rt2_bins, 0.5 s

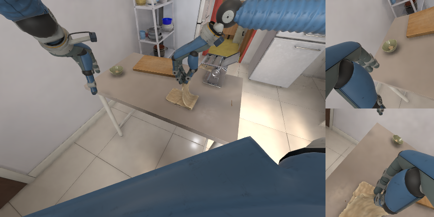R 579 -313 140, -7 -7 -99, 72 69 -10, 0, tips 27 66 196, 36 90 199, 7 87 197, -22 86 194. L 697 136 167, 0 0 -100, -100 0 0, 154, tips 26 17 196, 37 -167 198, 7 -168 200, -22 -169 194. Camera 93 -29 523, 63 -21 -75, -32 -95 0

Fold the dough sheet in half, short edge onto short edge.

0 133 131 126 127 127 125 255 128 128 128 128 128 128 128 128 128 128 128 128 128 128 128 128 128 128 0 128 128 128 128 128 128 128 128 128 128 128 128
